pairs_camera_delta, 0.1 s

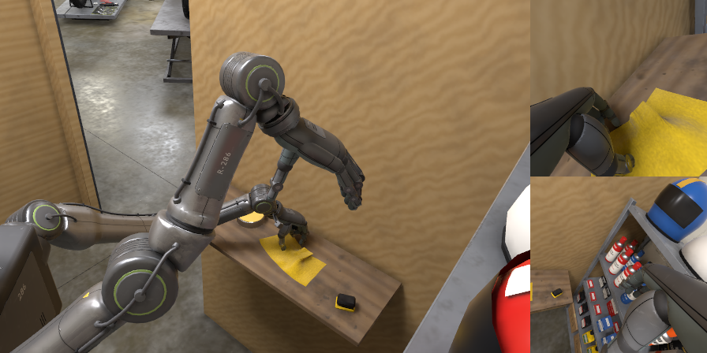R 79 29 733, -6 81 59, 99 -1 11, 114, tips 18 -13 147, 25 124 148, 5 125 149, -15 125 145, -33 123 122. L 99 240 1483, -1 85 53, -90 22 -37, 34, tips 18 -20 148, 18 -92 149, 7 -52 89, -11 -47 78, -25 -46 71. Camera 1081, 6 -81 -59

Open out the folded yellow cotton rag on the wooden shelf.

R: position x=+0 y=+0 z=+0 | L: position x=+0 y=+1 z=+0 rotation rx=+0.1 ry=+0.0 rz=-0.2 grip=-2 thumb thumb_x=+0 thumb_y=-2 thumb_z=+0 index index_x=+0 index_y=+1 index_z=+0 middle middle_x=+0 middle_y=+0 middle_z=+0 ring ring_x=-1 ring_y=+0 ring_z=+0 little little_x=+0 little_y=+0 little_z=+0
